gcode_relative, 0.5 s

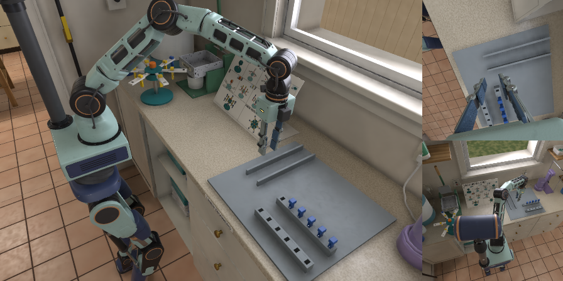R 475 -383 182, 0 1 -100, 100 0 0, 36. Base. Camera -48 -913 793, 39 67 -63, 86 -51 0

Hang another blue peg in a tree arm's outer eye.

G91 G1 X-4.2 Y-104.9 Z-15.7
